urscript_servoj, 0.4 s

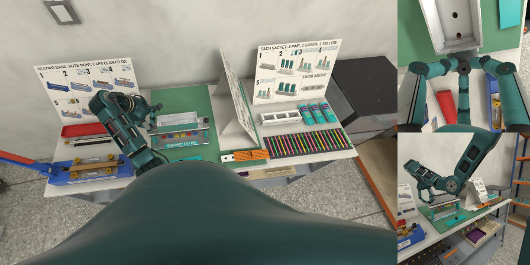R joints -32 29 88 -45 -102 -128, 502 155 163, -4 -16 -99, -78 62 -6, 23, tips 0 -20 151, 17 10 152, -18 10 151. Torso joints 748. Base. Head -7 62. Camera 95 -8 823, 47 -6 -88, -12 -99 0
servoj([-0.5584, 0.4989, 1.5436, -0.7825, -1.7872, -2.2403])
rq_move(215)
set_thumb([0.000, -0.020, 0.151])
set_index([0.017, 0.010, 0.152])
set_middle([-0.018, 0.010, 0.151])
set_torso([0.748])
set_base([0.000, 0.000, 0.0000])
set_head([-0.1215, 1.0818])

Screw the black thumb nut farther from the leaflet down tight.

servoj([-0.5404, 0.3868, 1.7356, -0.5962, -1.5878, -2.5936])
rq_move(213)
set_thumb([0.000, -0.019, 0.152])
set_index([0.016, 0.009, 0.153])
set_middle([-0.021, 0.012, 0.152])
